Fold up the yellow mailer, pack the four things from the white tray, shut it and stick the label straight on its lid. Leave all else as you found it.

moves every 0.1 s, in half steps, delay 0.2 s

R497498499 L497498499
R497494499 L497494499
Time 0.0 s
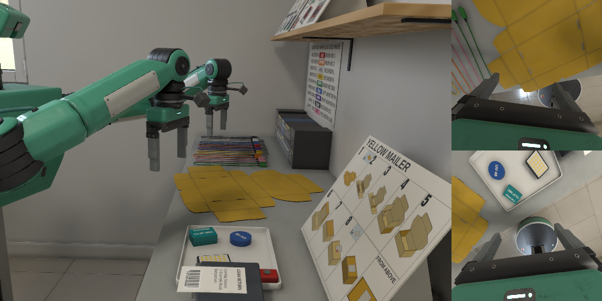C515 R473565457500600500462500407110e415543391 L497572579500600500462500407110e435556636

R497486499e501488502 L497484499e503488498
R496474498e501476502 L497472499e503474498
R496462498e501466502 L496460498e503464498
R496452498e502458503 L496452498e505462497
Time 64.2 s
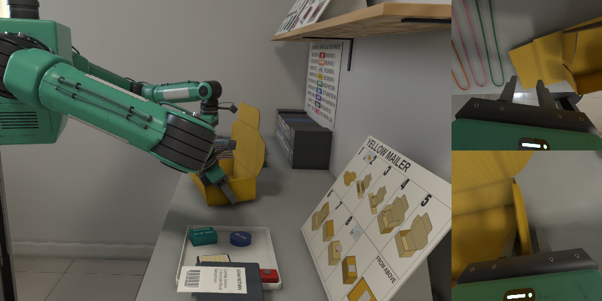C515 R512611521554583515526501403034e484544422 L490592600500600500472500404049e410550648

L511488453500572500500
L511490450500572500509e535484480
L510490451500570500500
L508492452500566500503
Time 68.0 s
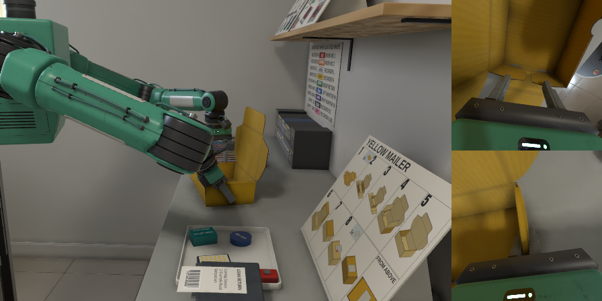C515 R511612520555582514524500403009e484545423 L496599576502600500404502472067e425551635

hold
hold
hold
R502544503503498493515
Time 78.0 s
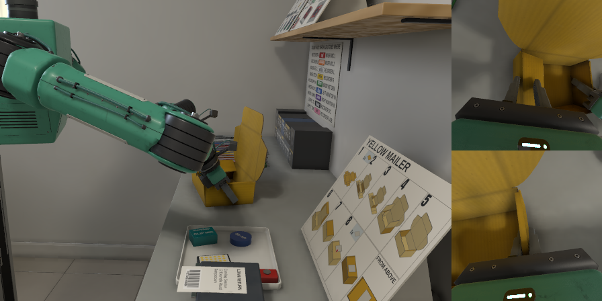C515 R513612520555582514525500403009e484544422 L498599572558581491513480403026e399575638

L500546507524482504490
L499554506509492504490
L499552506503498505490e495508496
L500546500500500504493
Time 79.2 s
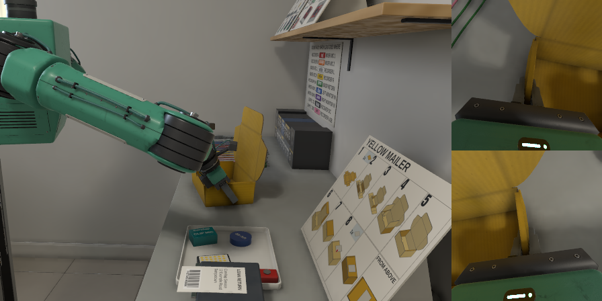C515 R513612520555582514525500403009e484544423 L498611574557581515525500403009e402579632

L500528496
L500532496
L500538496
L498544494
L500550496
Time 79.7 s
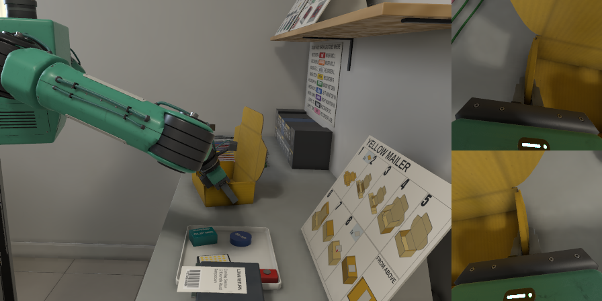C515 R513612520555582514525500403009e484544423 L498611574557581515525500403009e402579631

L500552496499500503506
L501548497
hold
hold
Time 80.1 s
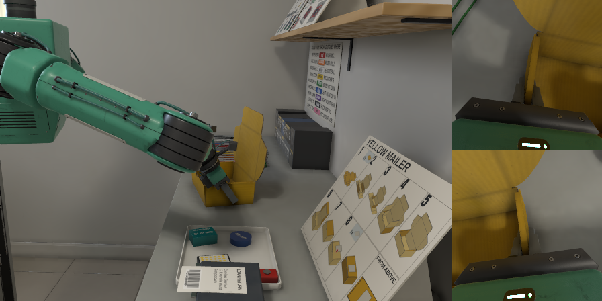C515 R513612520555582514525500403009e484544423 L498613574554583514525500403010e403579631

L503542498501500494515
L503542498501500494503
L503540498502498492497
L504540500504498491497
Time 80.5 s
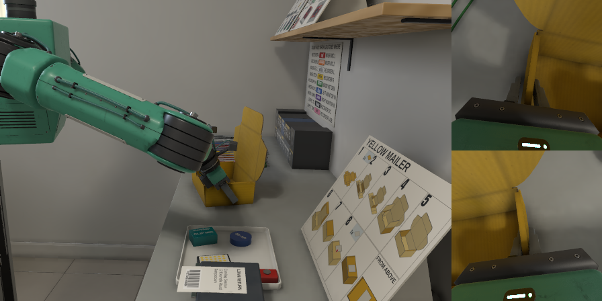C515 R513612520555582514525500403009e484544423 L497613574552584513525499403023e403579631

L504540500505498490497
L504540500506498491497
L504538500506498491497
L504522500
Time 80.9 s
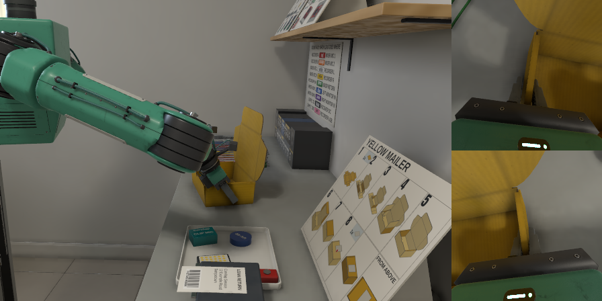C515 R513612520555582514525500403009e484544423 L497613574552584512525499403017e403579631

L504504500505498490508
L506490501
L506478501e503494505
L503478501
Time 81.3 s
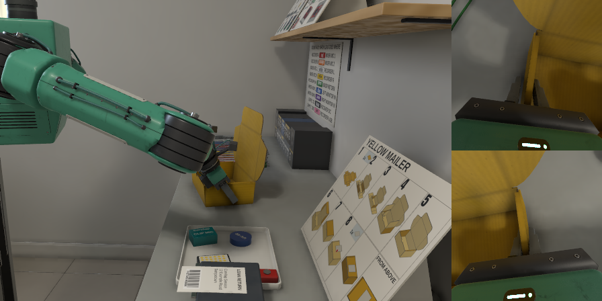C515 R513612520555582514525500403009e484544423 L497613574553584513525499403023e403579631

L500488500
hold
L501500502
hold
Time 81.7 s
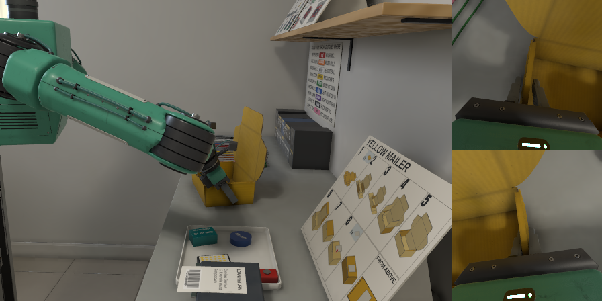C515 R513612520555582514525500403009e484544422 L498610574555582515525500403023e403578632

hold
hold
hold
L498502501
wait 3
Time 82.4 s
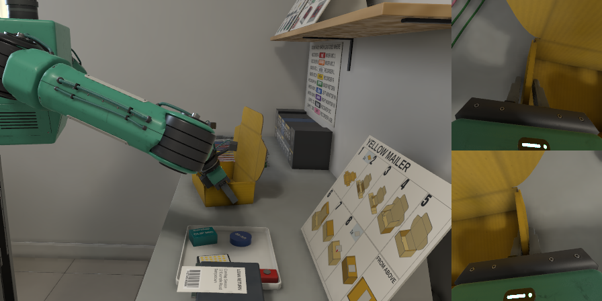C515 R513612520555582514525500403009e484544422 L498610574556582515525500403023e403578632

R496518498502500499514 L490478495500500500505
R495512496 L478456488500500500507
R495498496 L467440485
R495480496500500496505 L463436486
R485462495 L459434488
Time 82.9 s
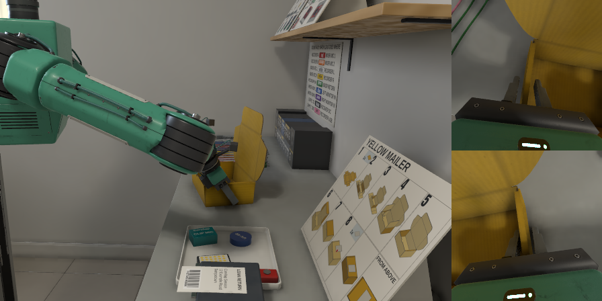C515 R513613520554583515525501403023e484544422 L495604573556582515525500403030e403577633

R474450493e504476491 L461438491500502500500e507480512
R466442491e504472488 L475458506500518504500
R462436493e505472490 L493474523503534508500
R462434493e505474492 L502482534505544511500
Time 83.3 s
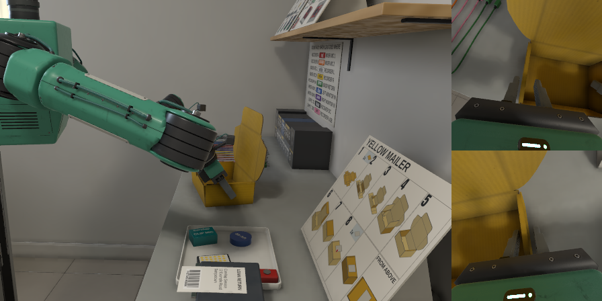C515 R510606519555582514525500403028e484542420 L488592571556582514525500403030e404575634

R466438488498500501510e504472488 L504480536504550514500
R480454468499502506500 L502478537503552512500
R491474444499506513509 L501478539503552512500
R498480426499508517500 L501478539503552512500
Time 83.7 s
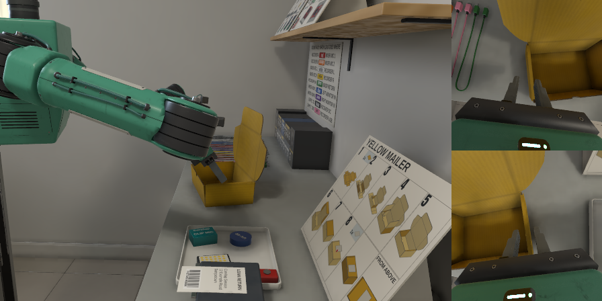C515 R503593517555582514525500403038e485535418 L488587577551586500495503400030e401566644

R500480417498508520511 L501476539503552512500
R499480416497508521500e470468429 L501478539503552512500
R497478417497508521510e467466433 L501478539504552514500
R500476417497508521500e463470434 L501478539506552513500
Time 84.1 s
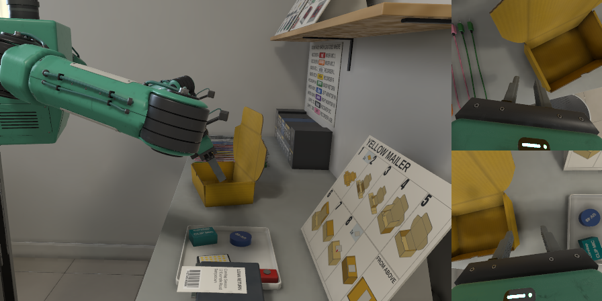C515 R502587503546588511520502402058e480531405 L488583585540590484458503409030e397556652

R502476416498510523510e459474436 L500476540505552511500
R502476416498510523500e459476443 L498478542503552512500
R499478416497510521511e458478444 L497480544504552514500
R497476417497508521500 L498480542505550511500
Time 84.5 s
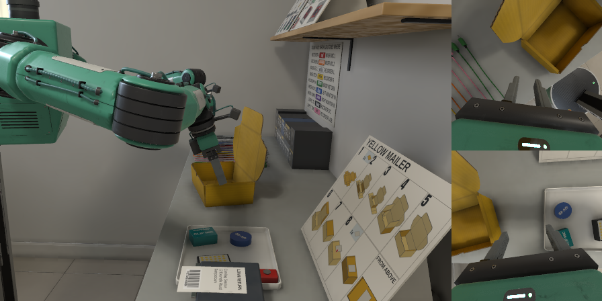C515 R502582484531595506513503401078e470523387 L489578595522594474424500435030e399547655

R496474415497508521509 L498480539505546511500
R497474417497508521500 L499482532504538510500
R499474420497508521507 L499486524502528506500
R497478428497508518500 L499492513502516503500
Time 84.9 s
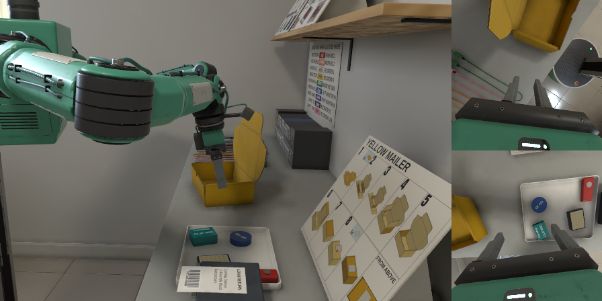C515 R502578468518598503507502400098e462520378 L489574603505596472408494462030e403544655

R495482439497508514505
R495484451497506511500
R495486463497504511500
R497492481
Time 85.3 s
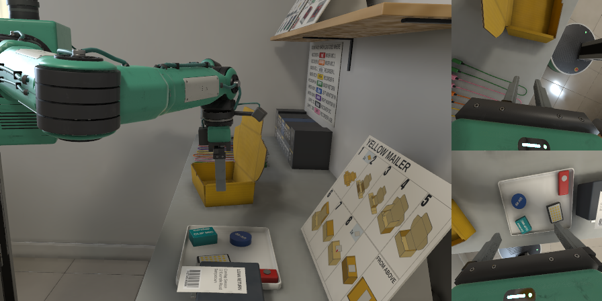C515 R502573453505600501501501400110e454517370 L489572606498596473404491475030e405542654

R498496494
hold
hold
hold
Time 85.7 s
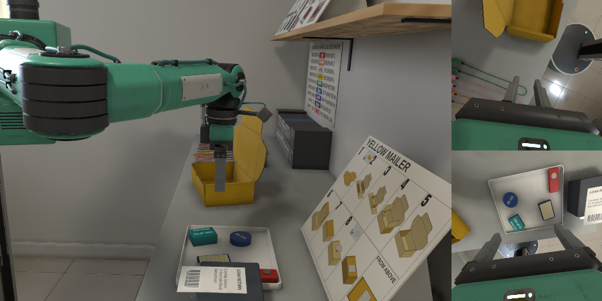C515 R502572448500600500500500400110e452517369 L489572606498596473404491475030e405542654

hold
R496496500 L496498500
hold
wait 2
R498522485500496500492 L498498501
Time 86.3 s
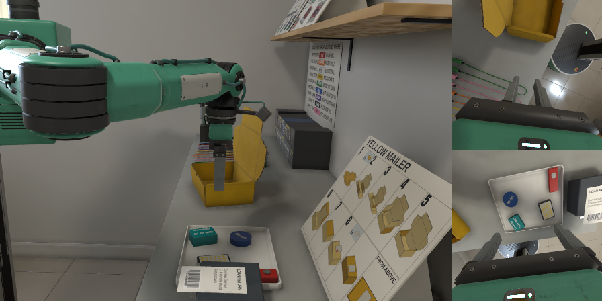C515 R502571448500600500500500400110e452517369 L488572606498596473404491475030e405542654

R496548472500494500482
R494566461500492500500
R495570458500488500490e476508484
R495574458500488500500e480502487 L497498499
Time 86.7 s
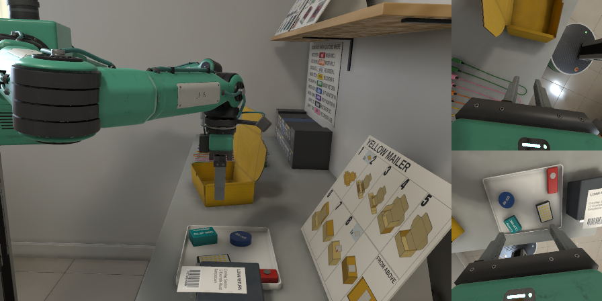C515 R501578444500600500503500400092e450518367 L489572606498596473404491475030e405542654

R493576459500488500489e481506488
R493576459500488500500
R494574461499488498497
R494574471501492497500
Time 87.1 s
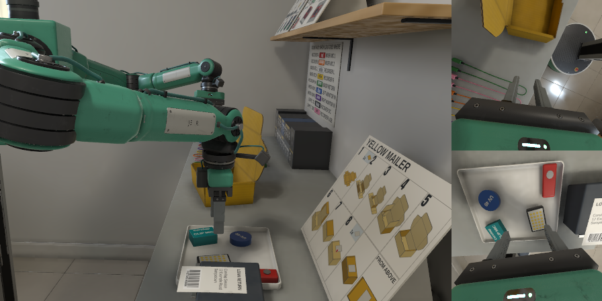C515 R501596434499600500513500401071e444520363 L488572606498596473404491475030e405542654

R495570482502494499500
R496556490
R500540496
R499520498
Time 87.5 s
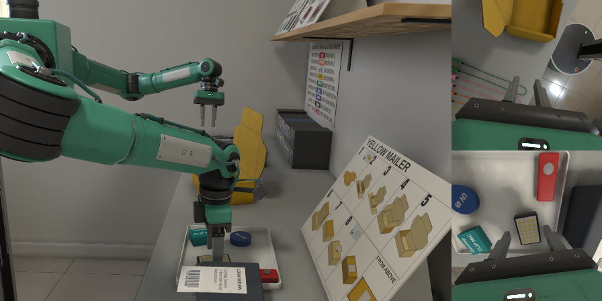C515 R500610429500600501517501402068e442522363 L488572606498596473404491475030e405542654

R497506499
hold
R497498499500500500460
R498498501500500500460
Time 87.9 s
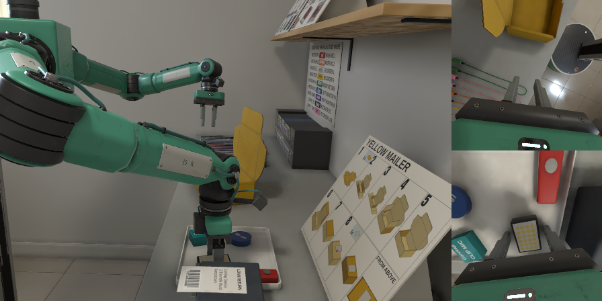C515 R500614429500600501518501402068e443523364 L488572606498596473404491475030e405542654

R498498501500500500460
R498498501500500500460
R498494501500500500490
R498482501499500498490
R498466501499500498490
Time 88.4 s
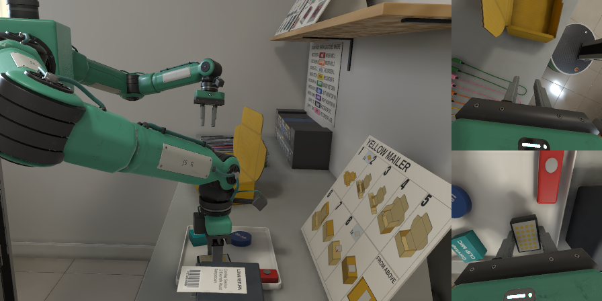C515 R500614429500600501518501402047e443523364 L488572606498596473404491475030e405542654

R496450505
R495440510
R498440515
R497450518
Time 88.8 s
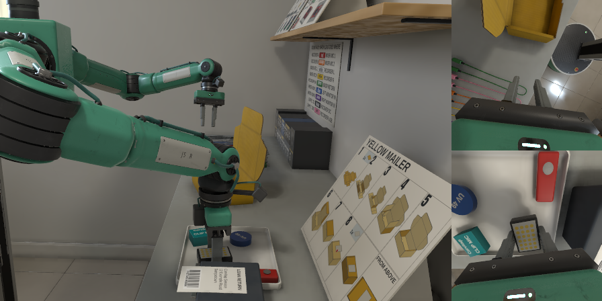C515 R500606430501600500518500402047e442521362 L488572606498596473404491475030e405542654

R499470513
hold
hold
hold
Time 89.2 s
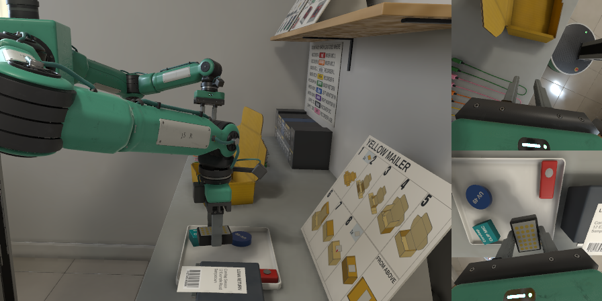C515 R500598432500600500518500402047e442520362 L488572606498596473404491475030e405542654

R501486535
R504474571e556504536
R509464601498498501500
R511460616
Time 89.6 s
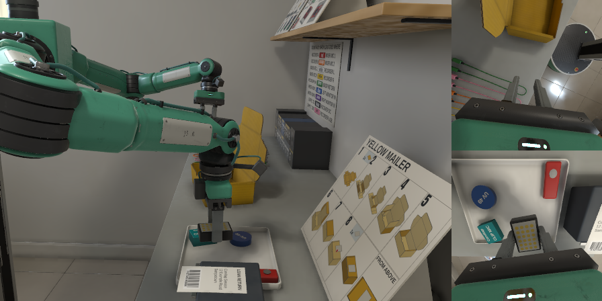C515 R500597437500600501518500402047e443521363 L488572606498596473404491475030e405542654

R508464625500496500500
R507472628e588510584
R507478628502498499500e585504590
R510480628502498499500
